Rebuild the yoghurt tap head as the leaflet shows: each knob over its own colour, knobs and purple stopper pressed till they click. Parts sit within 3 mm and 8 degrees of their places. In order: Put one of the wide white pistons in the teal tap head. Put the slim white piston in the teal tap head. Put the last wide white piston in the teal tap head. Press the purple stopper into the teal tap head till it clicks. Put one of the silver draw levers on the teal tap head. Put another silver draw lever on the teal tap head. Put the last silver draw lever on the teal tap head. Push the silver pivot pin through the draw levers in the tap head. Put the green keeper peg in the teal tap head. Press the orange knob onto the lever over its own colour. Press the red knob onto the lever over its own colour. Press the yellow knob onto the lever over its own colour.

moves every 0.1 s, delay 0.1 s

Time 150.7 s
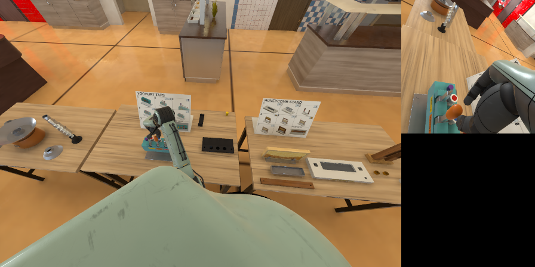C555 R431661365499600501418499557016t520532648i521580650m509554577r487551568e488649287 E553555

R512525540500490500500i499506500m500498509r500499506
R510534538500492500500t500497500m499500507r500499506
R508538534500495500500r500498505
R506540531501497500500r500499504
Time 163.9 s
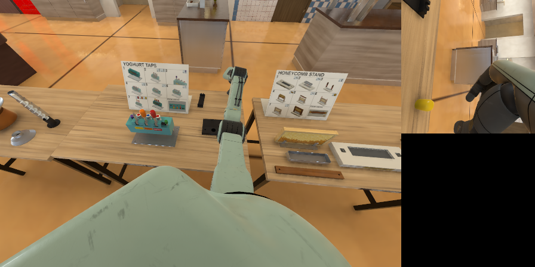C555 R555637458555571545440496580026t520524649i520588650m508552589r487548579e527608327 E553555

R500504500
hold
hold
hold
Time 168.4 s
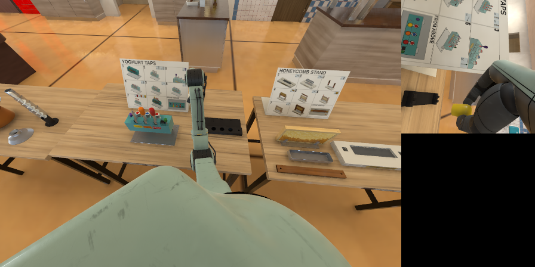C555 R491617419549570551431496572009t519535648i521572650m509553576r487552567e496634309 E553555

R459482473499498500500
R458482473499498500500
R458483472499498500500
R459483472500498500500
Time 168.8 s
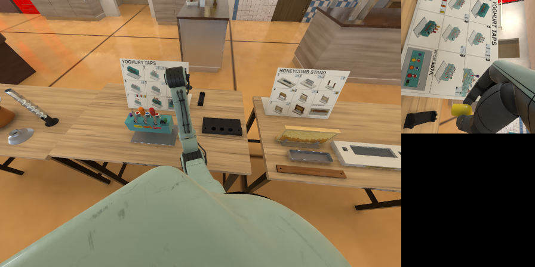C555 R473609407548571552429496570009t519535648i521572650m509553576r487552567e486634307 E553555

R459484472500498500500
R459484471499497500500
R459485470499497500500
R459486470499498500500
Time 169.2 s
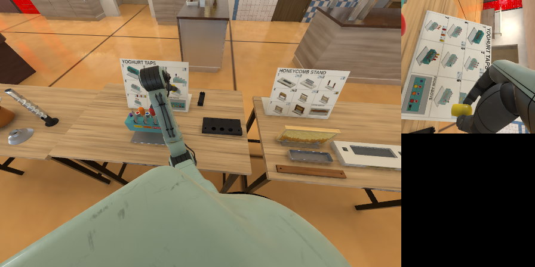C555 R455602394545570555426496567009t519535648i521572650m509553576r487552567e474633304 E553555

R460487470499498500500
R460488469500498500500
R461490468500498500500
R461491467499498500500
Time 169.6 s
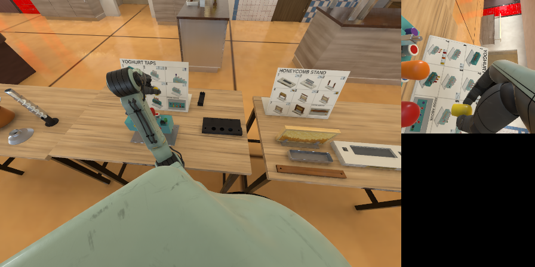C555 R437597380544570556424496565009t519535648i521572650m509553576r487552567e462630299 E553555

R462493467499497500500
R463496467500497500500
R467501469500498500500
R473506473
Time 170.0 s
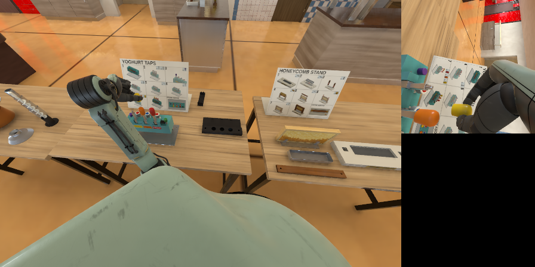C555 R421596365541571558421496562009t519535648i521572650m509553576r487552567e451630290 E553555

R481510481500499500500
R490513490t504518495m500501500
R496512496
R499506499
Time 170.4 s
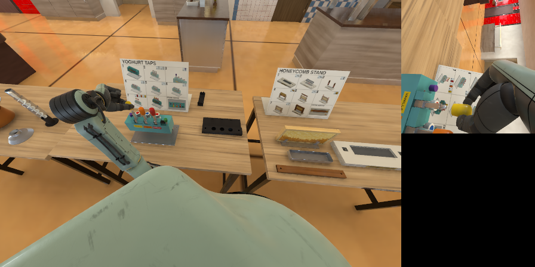C555 R415601360541570558421496561009t520535649i521572650m509554575r487552567e450633284 E553555

hold
hold
R500502500499500499500
R500505501499500498500
R499507502
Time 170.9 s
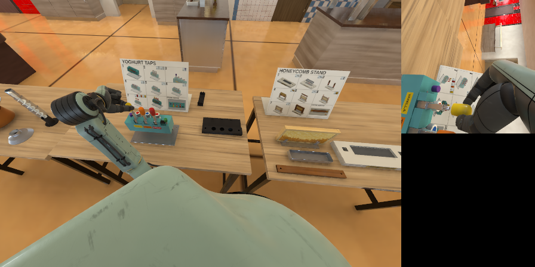C555 R415602360542571557421497561010t521535649i521572650m509554575r487552567e450633284 E553555

R499507501
R500508500
R501510499
R501509500
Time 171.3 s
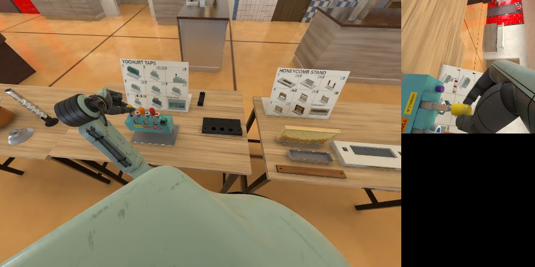C555 R415605360542570557421498561010t521535649i521572650m509554575r487552567e452635283 E553555

R500506500
R500504500
hold
R500500500
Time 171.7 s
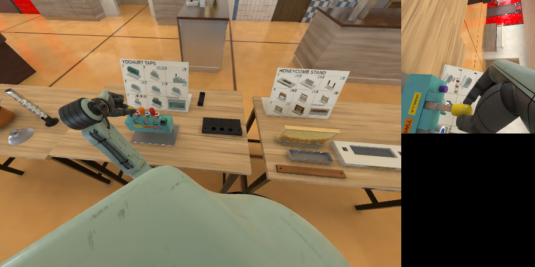C555 R415607360542570558421497561009t520535648i521572650m509554575r487552567e453636283 E553555

R500497500
R500497500
hold
hold
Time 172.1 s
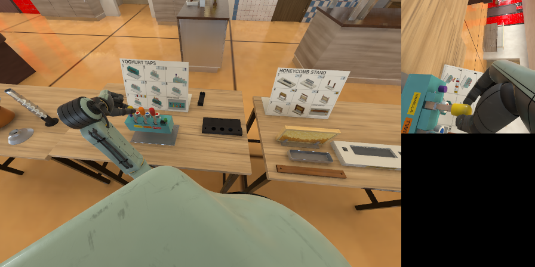C555 R415606360542570557421498561010t521535649i521572650m509554575r487552567e452635283 E553555

hold
R500500500t501514496i502487496
R500502500t500505499i500496499
Rt500499500i500501500
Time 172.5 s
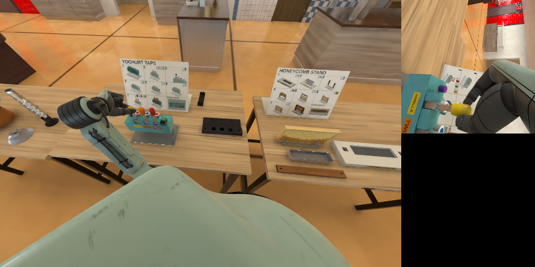C555 R415606360542570557421498561010t521534649i521572650m509554575r487552567e453636283 E553555

R500499500
R500492500t501499500
R500483500t500499500i500501500
R500475500t500497500i500503500
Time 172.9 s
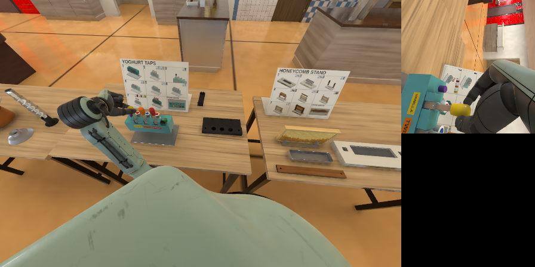C555 R415604360542570557421498561013t521532649i521574650m509554576r487552567e451634284 E553555

R500470500t500494500i499509500m500498503r500499504
R500470500t499491500i498511500m500499504r500499506
R500473500t499490500i499512500m499499509r500499506
R500479499t499489500i499512500m499499509r500499506
